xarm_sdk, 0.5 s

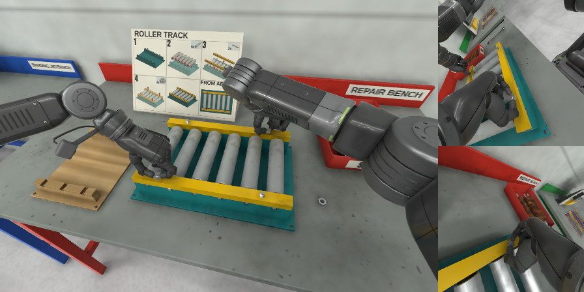R 632 -19 71, 0 0 -100, 62 -79 0, 5, tips 17 33 106, 18 60 109, 7 45 63, -10 42 56, -22 42 51. L 422 235 70, 0 -1 -100, -4 100 -1, 5, tips 19 -32 107, 18 -60 108, 6 -45 63, -10 -43 56, -22 -42 51. Base. Camera 156 20 468, 70 16 -70, 20 -98 -3
right.set_servo_cartesian([632.0, -18.7, 71.0, 179.8, -0.1, 38.1])
right.set_gripper_position(45)
right.move_thumb(17.4, 32.7, 106.1)
right.move_index(18.3, 60.4, 108.6)
right.move_middle(6.6, 45.1, 62.5)
right.move_ring(-10.0, 42.3, 56.0)
right.move_little(-21.8, 41.6, 50.6)
left.set_servo_cartesian([422.0, 234.7, 70.0, -179.6, -0.3, -177.8])
left.set_gripper_position(47)
left.move_thumb(18.7, -31.9, 106.7)
left.move_index(18.1, -59.6, 108.0)
left.move_middle(6.2, -44.9, 62.5)
left.move_ring(-10.1, -43.0, 55.8)
left.move_little(-21.9, -42.0, 50.5)
base.move(0.0, 0.0, 0.0)

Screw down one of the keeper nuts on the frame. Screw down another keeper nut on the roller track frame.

right.set_servo_cartesian([630.6, -17.1, 70.0, 179.9, 0.0, 38.2])
right.set_gripper_position(89)
right.move_thumb(17.3, 29.1, 106.1)
right.move_index(17.9, 64.1, 108.5)
right.move_middle(6.7, 45.1, 62.4)
right.move_ring(-10.5, 41.8, 56.7)
right.move_little(-21.4, 41.7, 50.4)
left.set_servo_cartesian([422.0, 234.9, 69.7, -179.6, -0.3, -177.8])
left.set_gripper_position(90)
left.move_thumb(18.6, -28.2, 107.8)
left.move_index(18.0, -62.7, 108.3)
left.move_middle(6.2, -45.0, 62.4)
left.move_ring(-10.2, -43.3, 55.7)
left.move_little(-21.3, -41.5, 50.8)
